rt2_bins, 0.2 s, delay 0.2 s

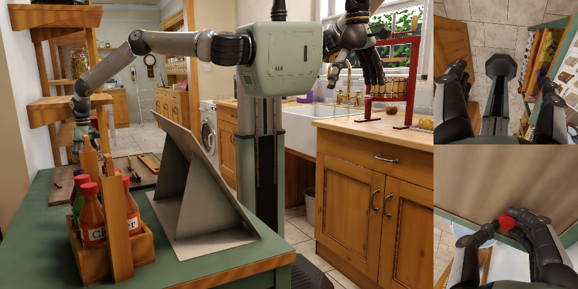R -234 -754 882, 1 0 -100, 59 -81 1, 24, tips 0 -19 144, 23 12 147, 0 23 149, -23 11 147. L 483 -42 1176, 0 0 -100, 0 -100 0, 126, tips 0 76 145, 23 -74 147, 0 -74 147, -23 -74 147. Base. Camera 1169 -717 1227, -91 35 -23, 37 93 -5

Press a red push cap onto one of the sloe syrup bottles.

0 128 127 138 128 128 128 237 128 128 128 128 128 128 128 128 128 128 128 128 128 128 128 128 128 128 0 128 128 128 128 128 128 128 128 128 128 128 128 128 128 128
